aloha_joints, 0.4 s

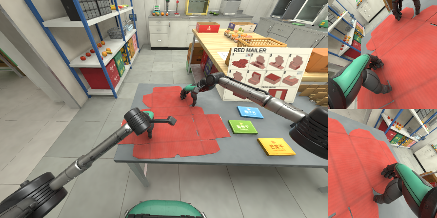R joints 81 35 -78 69 81 -48 -10, 662 -126 17, 1 0 -100, 75 66 1, 68, tips 14 4 124, 21 87 125, 4 86 125, -12 89 122, -28 91 109. L joints 33 28 -45 124 7 -96 54, 460 78 17, 0 1 -100, -100 -6 0, 67, tips 16 -6 125, 21 -88 125, 4 -88 125, -12 -89 122, -28 -91 109. Torso joints 196. Base. Head 2 36. Camera 165 3 463, 69 2 -72, 3 -100 0
[0.584, 0.489, -0.787, 2.168, 0.121, -1.675, 0.944, 0.70, 0.016, -0.006, 0.125, 0.021, -0.088, 0.125, 0.004, -0.088, 0.125, -0.012, -0.089, 0.122, -0.028, -0.091, 0.109, 1.408, 0.604, -1.356, 1.206, 1.411, -0.836, -0.182, 0.71, 0.014, 0.004, 0.124, 0.021, 0.087, 0.125, 0.004, 0.086, 0.125, -0.012, 0.089, 0.122, -0.028, 0.091, 0.109, 0.196, 0.000, 0.000, 0.000, 0.028, 0.624]

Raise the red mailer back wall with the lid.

[0.568, 0.538, -0.750, 2.169, 0.174, -1.620, 0.904, 0.70, 0.018, -0.006, 0.125, 0.021, -0.088, 0.125, 0.004, -0.088, 0.125, -0.012, -0.088, 0.122, -0.027, -0.091, 0.108, 1.407, 0.601, -1.377, 1.242, 1.340, -0.822, -0.062, 0.69, 0.015, 0.006, 0.124, 0.021, 0.087, 0.125, 0.004, 0.087, 0.125, -0.012, 0.089, 0.122, -0.028, 0.091, 0.108, 0.195, 0.000, 0.000, 0.000, 0.029, 0.624]
